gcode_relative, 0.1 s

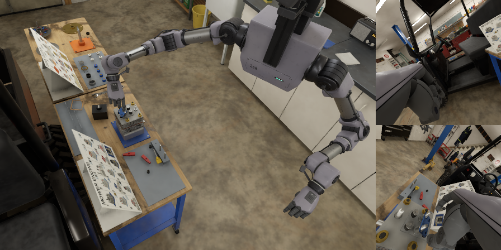R 438 -575 230, 7 -2 -100, 55 84 2, 37, tips 15 11 124, 24 82 125, 5 44 74, -11 40 66, -27 38 59. L 435 359 236, 32 -14 -94, -94 9 -34, 0, tips 21 -44 80, 20 -47 125, 5 -44 74, -11 -40 66, -27 -37 60. Base. Camera 1035 166 1256, -55 -30 -78, -57 81 9

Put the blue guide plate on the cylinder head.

T1 G91 G1 X1.0 Y-0.8 Z-3.7 A1.1 B2.0 C0.3 S39.4
